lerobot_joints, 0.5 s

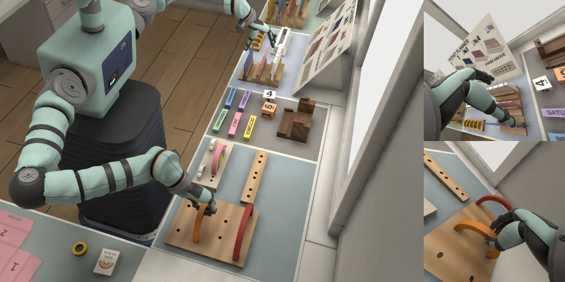R joints 56 88 -55 120 75 -66 76, 498 -321 97, 0 1 -100, 100 1 0, 11, tips 13 29 104, 19 53 104, 4 53 103. L joints 76 86 -56 123 99 -109 122, 489 319 197, 0 0 -100, -85 -52 0, 81, tips 13 10 103, 18 -89 104, 3 -90 105. Torso joints 230. Base. Camera 710 -839 1016, -22 62 -75, 95 32 -1
{"right_j1.pos": 56.4, "right_j2.pos": 88.1, "right_j3.pos": -54.9, "right_j4.pos": 119.8, "right_j5.pos": 75.4, "right_j6.pos": -65.9, "right_j7.pos": 76.0, "right_grip.pos": 14, "right_thumb_x.pos": 13.4, "right_thumb_y.pos": 29.0, "right_thumb_z.pos": 103.7, "right_index_x.pos": 19.5, "right_index_y.pos": 53.0, "right_index_z.pos": 104.0, "right_middle_x.pos": 3.7, "right_middle_y.pos": 53.0, "right_middle_z.pos": 103.2, "left_j1.pos": 75.9, "left_j2.pos": 85.9, "left_j3.pos": -55.9, "left_j4.pos": 122.9, "left_j5.pos": 98.5, "left_j6.pos": -108.8, "left_j7.pos": 121.9, "left_grip.pos": 100, "left_thumb_x.pos": 12.7, "left_thumb_y.pos": 10.3, "left_thumb_z.pos": 103.3, "left_index_x.pos": 17.8, "left_index_y.pos": -89.1, "left_index_z.pos": 104.2, "left_middle_x.pos": 3.4, "left_middle_y.pos": -89.6, "left_middle_z.pos": 105.2, "t1.pos": 230.5, "forward.pos": 0.0, "left.pos": 0.0, "turn_left.pos": 0.0}

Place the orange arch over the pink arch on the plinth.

{"right_j1.pos": 62.8, "right_j2.pos": 89.4, "right_j3.pos": -52.8, "right_j4.pos": 121.3, "right_j5.pos": 84.8, "right_j6.pos": -72.9, "right_j7.pos": 76.7, "right_grip.pos": 0, "right_thumb_x.pos": 13.1, "right_thumb_y.pos": 40.7, "right_thumb_z.pos": 99.7, "right_index_x.pos": 18.5, "right_index_y.pos": 47.1, "right_index_z.pos": 102.0, "right_middle_x.pos": 3.2, "right_middle_y.pos": 47.5, "right_middle_z.pos": 100.9, "left_j1.pos": 75.8, "left_j2.pos": 85.9, "left_j3.pos": -55.9, "left_j4.pos": 122.9, "left_j5.pos": 98.5, "left_j6.pos": -108.7, "left_j7.pos": 121.8, "left_grip.pos": 100, "left_thumb_x.pos": 12.7, "left_thumb_y.pos": 10.3, "left_thumb_z.pos": 103.3, "left_index_x.pos": 17.8, "left_index_y.pos": -89.1, "left_index_z.pos": 104.2, "left_middle_x.pos": 3.4, "left_middle_y.pos": -89.6, "left_middle_z.pos": 105.2, "t1.pos": 230.5, "forward.pos": 0.1, "left.pos": 0.0, "turn_left.pos": 0.0}
